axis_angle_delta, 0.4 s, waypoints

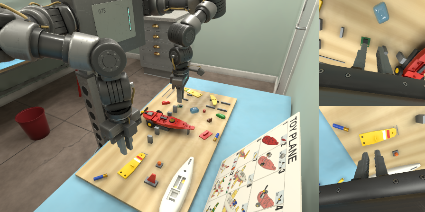R 516 -335 921, 0 0 -100, -3 100 0, 14. L 440 59 870, 1 0 -100, 33 -94 1, 22. Camera 883 -587 1364, -55 62 -56, 77 64 -4

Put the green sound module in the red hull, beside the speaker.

right position: 0.0 -0.1 -0.1; rotation: 0.04 1.00 0.03 0.1
left position: -0.6 1.7 -2.4; rotation: 0.07 0.17 0.98 2.9
